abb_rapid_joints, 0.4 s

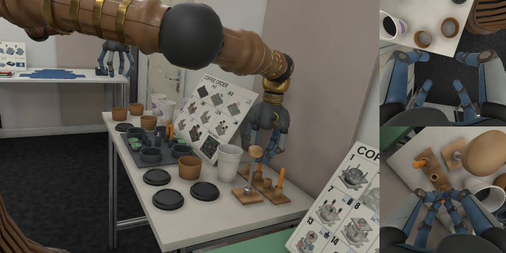R joints 46 83 -97 78 85 -81 -72, 789 -346 94, 0 0 -100, -25 97 0, 8, tips 0 -14 178, 13 0 178, 0 14 178, -14 0 178. L joints 89 74 -80 126 83 -106 94, 483 479 217, 0 0 -100, -51 -86 0, 96, tips 0 58 179, 58 0 179, 0 -57 179, -57 0 179. Torso joints 403. Base. Camera 222 -972 453, 41 85 -33, 91 -41 9
T_ROB_R: MoveAbsJ [46.0,83.5,-97.5,77.6,85.2,-80.9,-72.2], vmax, fine, tool0;
T_ROB_R: g_MoveTo 8.1;
T_ROB_R: Set_thumb [0.0,-14.0,177.9];
T_ROB_R: Set_index [13.5,-0.2,177.9];
T_ROB_R: Set_middle [0.0,13.6,177.5];
T_ROB_R: Set_ring [-14.0,-0.2,177.8];
T_ROB_L: MoveAbsJ [89.0,74.5,-80.4,126.3,82.8,-106.4,94.3], vmax, fine, tool0;
T_ROB_L: g_MoveTo 95.6;
T_ROB_L: Set_thumb [0.0,58.1,178.9];
T_ROB_L: Set_index [57.6,0.0,178.7];
T_ROB_L: Set_middle [0.0,-57.1,178.7];
T_ROB_L: Set_ring [-57.1,0.0,178.7];
Set_torso [403.2];
Set_base [0.0,0.0,0.0];

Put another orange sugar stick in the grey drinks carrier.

T_ROB_R: MoveAbsJ [46.4,84.7,-96.1,78.5,86.0,-82.6,-72.0], vmax, fine, tool0;
T_ROB_R: g_MoveTo 0.0;
T_ROB_R: Set_thumb [0.0,-5.6,172.6];
T_ROB_R: Set_index [0.5,-0.2,169.9];
T_ROB_R: Set_middle [0.0,0.6,169.5];
T_ROB_R: Set_ring [0.0,-0.2,169.8];
T_ROB_L: g_MoveTo 95.9;
T_ROB_L: Set_thumb [0.0,57.6,178.1];
T_ROB_L: Set_index [58.0,0.0,178.8];
T_ROB_L: Set_middle [0.0,-57.5,178.8];
T_ROB_L: Set_ring [-57.5,0.0,178.8];
